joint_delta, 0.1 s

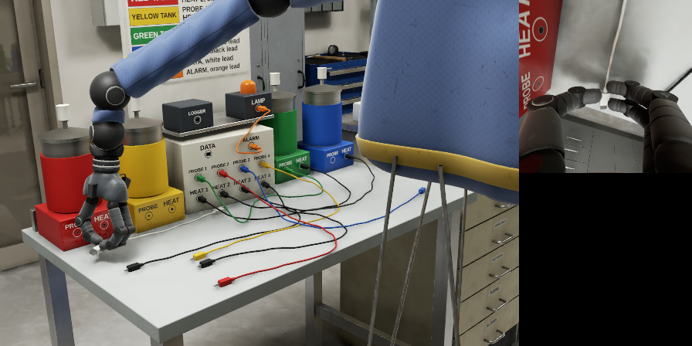R joints 84 3 -119 67 -52 9 -33, 843 145 28, -1 17 -98, -98 -20 -3, 7, tips 0 -17 158, 15 10 160, -15 15 160. Torso joints 860. Base. Camera -270 896 575, 62 -73 -28, -77 -64 -3

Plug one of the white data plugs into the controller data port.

R512503506527492496504493t500505498i500496498m500495498
